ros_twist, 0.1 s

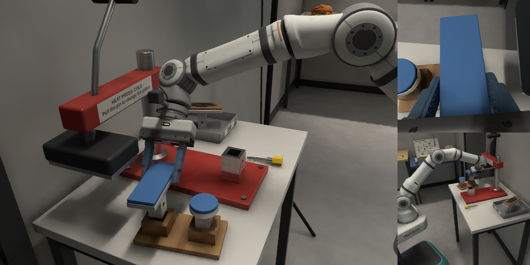R 718 -53 122, 16 66 -74, 97 -24 0, 56. Camera 615 509 506, 3 -89 -45, -100 -2 -3

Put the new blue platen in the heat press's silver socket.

twist: {linear: {x: -0.006, y: -0.005, z: 0.028}, angular: {x: 0.00, y: 0.00, z: 0.00}}
gripper: {position: 0.046}
